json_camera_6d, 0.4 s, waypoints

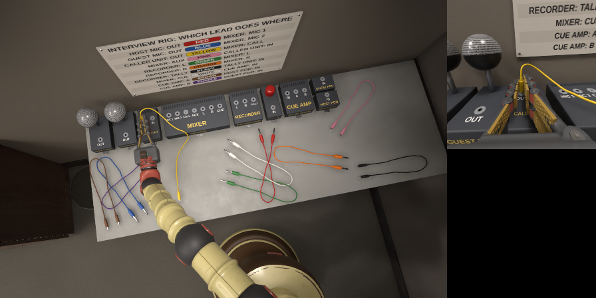R -327 -113 1270, -19 -95 26, 98 -19 4, 10. Base. Camera 1294, -1 -21 -98
{"arm": {"position": [-0.327, -0.113, 1.270], "rotation": [-0.010, -0.268, -0.963, 0.981, -0.187, 0.042], "gripper": 0.010}, "base": [0.000, 0.000, 0.000]}

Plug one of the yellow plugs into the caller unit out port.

{"arm": {"position": [-0.325, -0.108, 1.283], "rotation": [-0.019, -0.286, -0.958, 0.981, -0.188, 0.037], "gripper": 0.000}, "base": [0.000, 0.000, 0.000]}
